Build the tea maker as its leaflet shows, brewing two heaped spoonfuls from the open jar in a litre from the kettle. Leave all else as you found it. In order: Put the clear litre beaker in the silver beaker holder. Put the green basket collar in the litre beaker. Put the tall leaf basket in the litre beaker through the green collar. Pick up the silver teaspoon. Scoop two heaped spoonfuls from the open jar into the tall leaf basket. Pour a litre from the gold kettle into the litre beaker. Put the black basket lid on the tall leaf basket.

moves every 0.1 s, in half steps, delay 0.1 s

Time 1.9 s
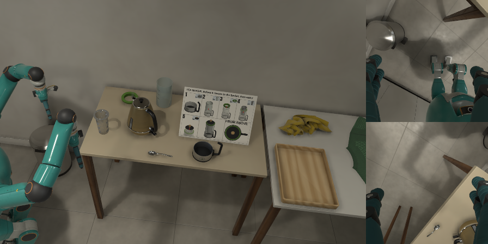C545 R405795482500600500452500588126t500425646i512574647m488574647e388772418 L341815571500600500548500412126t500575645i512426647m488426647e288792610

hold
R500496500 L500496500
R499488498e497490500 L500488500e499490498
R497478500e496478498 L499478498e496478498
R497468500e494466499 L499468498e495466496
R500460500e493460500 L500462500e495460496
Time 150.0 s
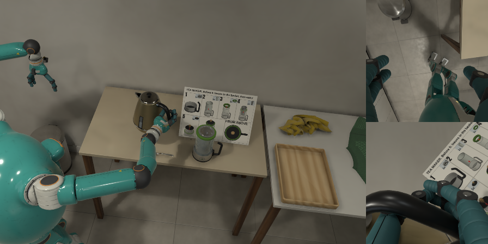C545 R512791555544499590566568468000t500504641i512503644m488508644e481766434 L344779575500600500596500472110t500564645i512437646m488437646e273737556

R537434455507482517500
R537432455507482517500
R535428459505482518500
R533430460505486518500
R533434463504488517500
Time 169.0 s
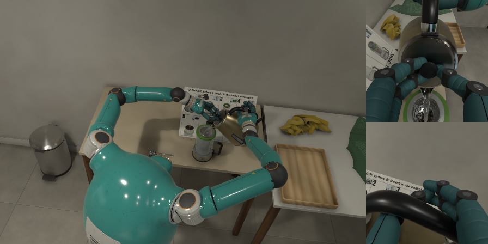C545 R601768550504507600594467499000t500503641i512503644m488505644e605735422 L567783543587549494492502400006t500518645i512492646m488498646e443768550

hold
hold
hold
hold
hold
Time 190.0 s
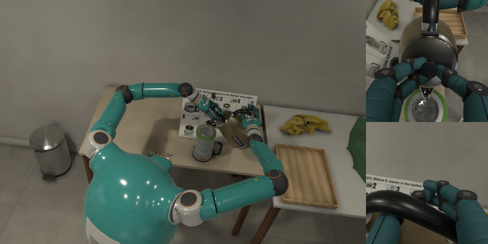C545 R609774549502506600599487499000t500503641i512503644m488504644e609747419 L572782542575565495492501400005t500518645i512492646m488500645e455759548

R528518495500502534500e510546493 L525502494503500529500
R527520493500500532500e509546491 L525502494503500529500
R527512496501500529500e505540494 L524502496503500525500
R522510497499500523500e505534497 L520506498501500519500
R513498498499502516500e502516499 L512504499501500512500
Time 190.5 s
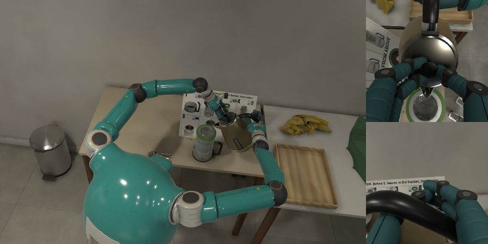C545 R616781548501505600600506498000t500503641i512503644m488505644e611758417 L578781542561579496491502400005t500518645i512492647m488500645e468753543

Re500502500
R499486498e500494500
Re500494503
Re500494503
Re500494503
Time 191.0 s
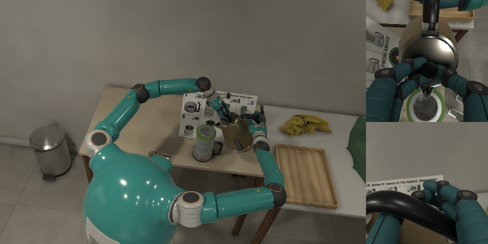C545 R617781548502504600600508498000t500503641i512503644m488505644e611761417 L579781542559581496491502400005t500518645i512492647m488500645e472751541

Re501494502
Re501494502
R500488500 L499498498500500500500
hold
R499490498
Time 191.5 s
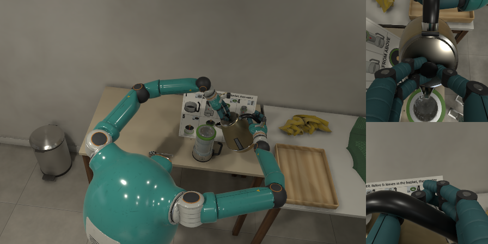C545 R617780548502504600600508498000t500503641i512503644m488505644e611761417 L580781542560580496492502400005t500518645i512492647m488500645e472751541

hold
hold
hold
Lt500495498i500503499m500505497
Lt500498500i500501500m500502499
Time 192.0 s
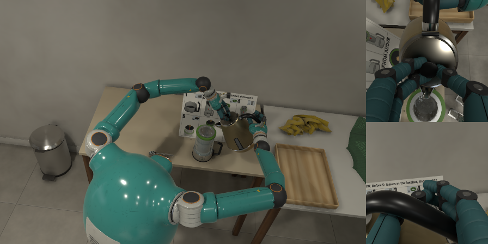C545 R617781548502504600600509498000t500503641i512503644m488505644e611761417 L580781542560580496491502400005t500518645i512492647m488500645e472751541

Lt500501500i500499500m500499500
Lt500502500i500498500m500498500
Lt500504500i500496500m500496500
Lt500505500i500495501m500496500
Lt500514500i500482500m500481500
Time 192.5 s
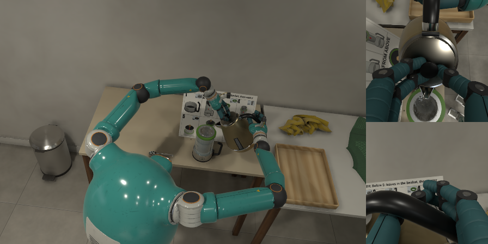C545 R617780548502504600600508498000t500503641i512503644m488505644e611761417 L580781542559580496491502400010t500521645i512490646m488497645e472751541

Lt500524500i500474500m500470500
Lt500527499i500469499m500470501
Lt500517499i500470498m500479501
Lt500501500i500477498m500491501
Lt500491501i500493500m500495501
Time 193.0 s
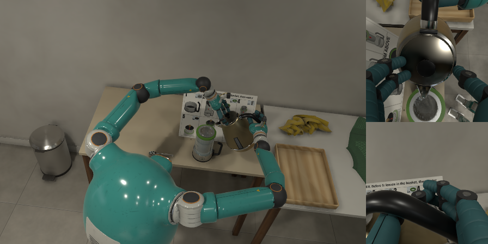C545 R617780548502504600600509497000t500503641i512503644m488505644e611760417 L579781541559581496492502400070t500548645i512454644m488467646e472751541

Lt500489501i500507502m500496501
Li500512502m500496501
Li500511502m500496501
Lm500496501
hold
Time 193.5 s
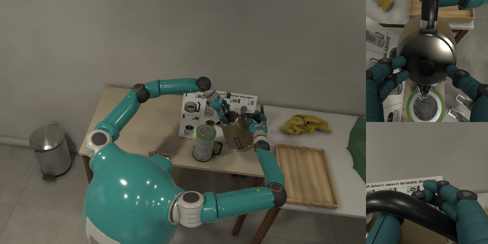C545 R617780548502504600600509497000t500503641i512503644m488505644e611760417 L579781541559581496492502400056t500537646i512463646m488465646e472751541

Lm500496501
Li500501500
hold
hold
L490488500500500503500
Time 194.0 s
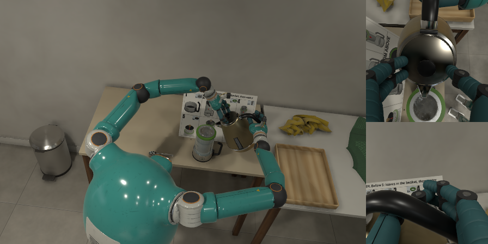C545 R617781548502505600600509497000t500503641i512503644m488505644e611760417 L579781541559581497492502400056t500537646i512464647m488464647e472751541

L478476500
L468458503m500501500
Ri500483491 L461452503
L457454501498496501500m500503500
L452468502498492504500
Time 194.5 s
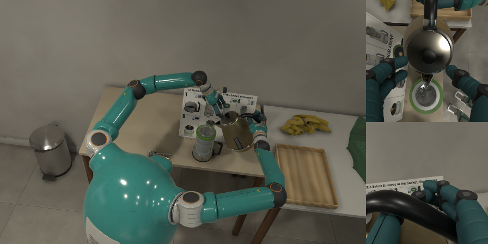C545 R617780548502504600599510498000t500503641i512503644m488505644e611760417 L572773542558581497492501400056t500537646i512464647m488463647e467747542

L436482503495484506500
L417494504491478509500
L407500506491472511500
R499492498497500507500 L404502509489468512500
R507488495498500511500 L405504510489466512500
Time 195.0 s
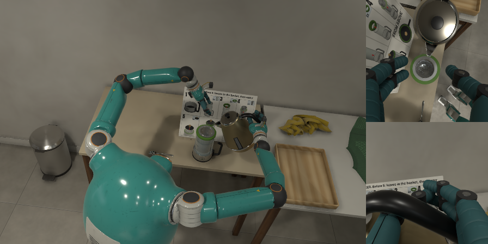C545 R617780548502504600599510498000t500503641i512503644m488505644e611760417 L552770544552585502512496401055t500537646i512464647m488465647e452743546

R517482493499500516500e502524489 L406508512490464514500m500500499
R523478491499500523500e501530487 L405508510489464515500
R525480490500500524500e502514489 L402506507488466514500
R525478490501502526500e501484494 L401506508489466512500
R524480488501502529500e500464497 L401510508489466515500
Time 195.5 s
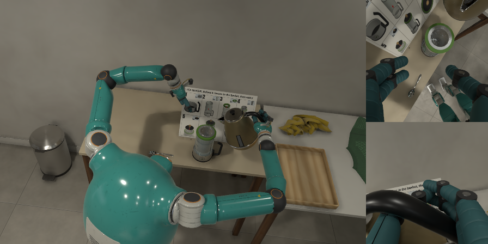C545 R622777546501504600597523498000t500503641i512503644m488505644e612765414 L526772547540591509544489411055t500537646i512464647m488465646e433740547

R519472489502500530500e499454498 L402504507489466515500
R518480490499500530500e498458501 L404508506488466514500
R520484491499502530500e498464501 L400510507489466512500
R518476490502502530500e499466498 L399508509490466514500
R516476489500502532500e497466500 L399508509489466515500
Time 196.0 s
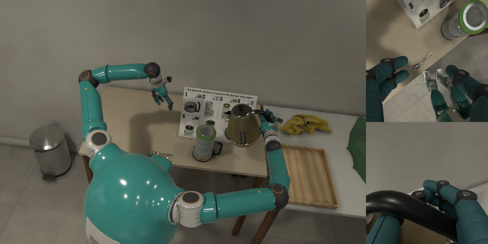C545 R629773544502501600590543498000t500504641i512503644m488505644e612757414 L499774549526596510572488431055t500537646i512464647m488465646e414738543

R518480487499500530500e497470500 L403510511488466514500
R521476488499500530500e497468500 L405506515489466512500
R521480488500500532500e497470502 L407508516490466514500
R520480491499502527500e496474501 L406508512490466514500
R516478491499502523500e497474502 L404508509490466514500
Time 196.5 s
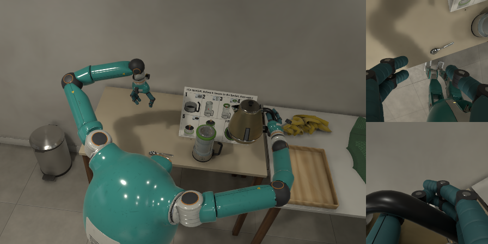C545 R635768541502500600580561499000t500504641i512503644m488505644e611751413 L473777553511599506591492459055t500537646i512464647m488465646e397737536

R507488493e498484501 L409512505489468512500
R501496494498500511500e500492500 L417512504491470511500
R498494497e500492500 L436506503494478509500
Re500492503 L455504502495486506500
Re500492503 L477502502
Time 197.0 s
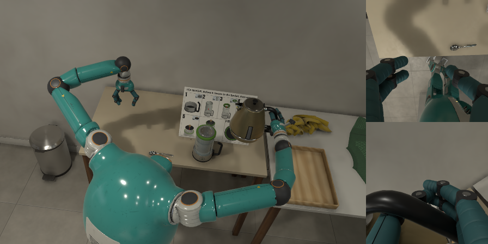C545 R637767540502500600576564498000t500504641i512503644m488506644e611749413 L452779554501600499599499484055t500537646i512464647m488465646e384737527

R497494500500500510500e498492501
hold
hold
hold
hold
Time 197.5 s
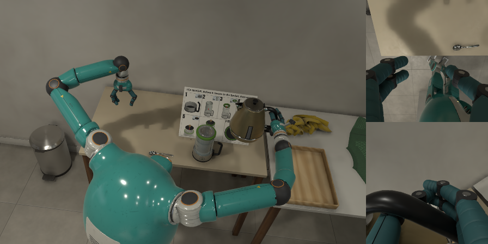C545 R637767540502499600576565499000t500504641i512503644m488506644e611749413 L450780555500600498599500485055t500537646i512464647m488465646e383737526

R496496498
R496500498 L500500500
R494504499 L500502500500498500500
hold
hold
